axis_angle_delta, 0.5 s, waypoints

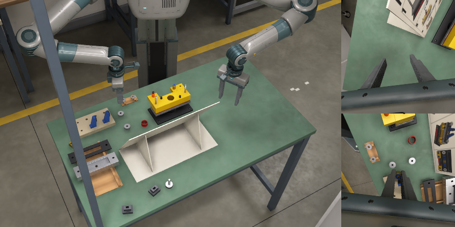R 417 -204 147, 1 0 -100, 100 -2 1, 15. L 490 284 187, 0 0 -100, -61 -79 0, 68. Base. Camera 1651 -117 1506, -64 8 -77, 10 100 2

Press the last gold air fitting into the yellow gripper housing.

right position: -7.7 20.4 2.8; rotation: 0.03 0.05 1.00 6.5; gripper: 0.0
left position: 0.0 0.1 0.0
base: 0.0 0.0 0.0
